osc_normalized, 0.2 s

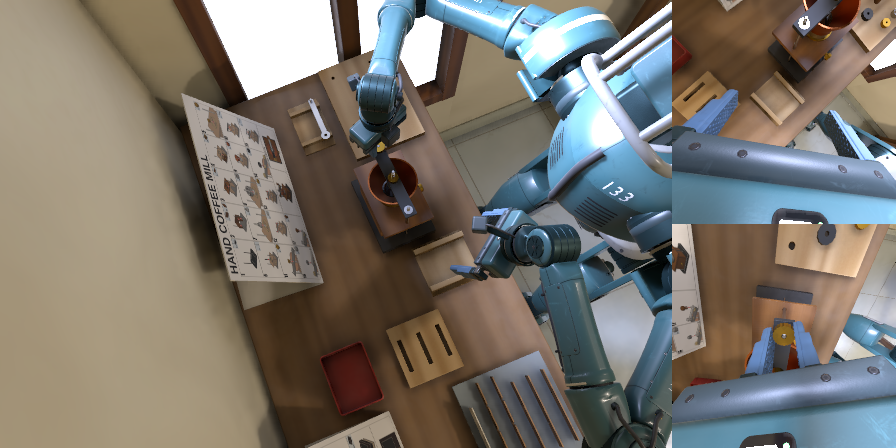R 394 -257 195, 0 -1 -100, -93 -37 0, 25. L 317 17 238, 28 -41 -87, -82 -58 0, 110. Base. Camera 576 215 1241, -3 -31 -95, -93 37 -9

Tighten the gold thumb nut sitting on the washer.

[0.000, 0.000, 0.000, 0.000, 0.000, -0.021, 0.68, 0.000, 0.000, 0.000, 0.000, 0.000, 0.000, -1.00, 0.000, 0.000, 0.000]
